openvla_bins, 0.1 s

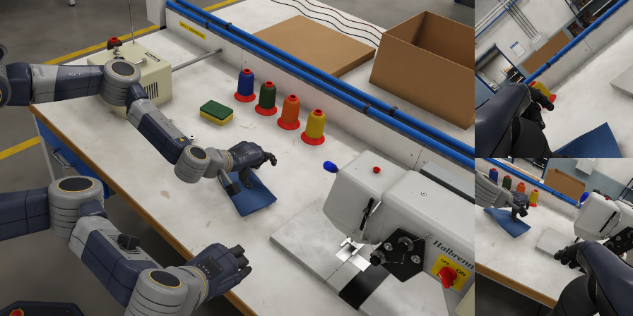R -53 212 821, -9 49 87, 71 -58 40, 96, tips 15 -12 123, 21 106 124, 4 106 125, -13 107 122, -28 104 102. L 63 41 1208, 36 46 81, -73 68 -7, 49, tips 15 -3 125, 15 -90 125, 6 -43 74, -10 -40 66, -21 -39 60. Camera 1745, 6 -75 -66

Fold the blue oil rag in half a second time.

128 128 128 128 128 128 255 128 128 128 128 128 128 128 128 128 128 128 128 128 128 128 128 125 126 130 133 138 123 128 126 128 128 130 128 128 128 128 128 128 128 128 128 128
